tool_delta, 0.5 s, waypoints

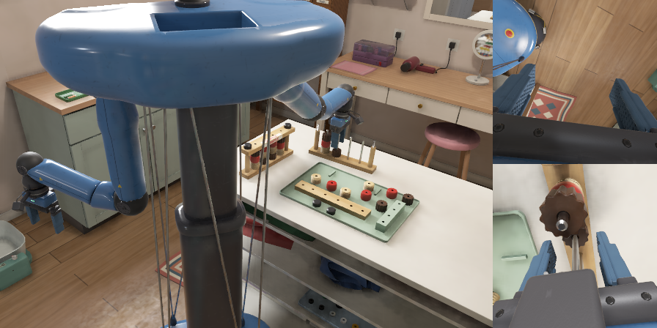R 403 884 1649, 0 100 0, 57 0 82, 54. L -623 904 1103, 0 100 0, -90 0 43, 94. Base. Camera 1768, 1 52 86, 100 -2 0

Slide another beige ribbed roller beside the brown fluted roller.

R499495442 L500500500 B500500500
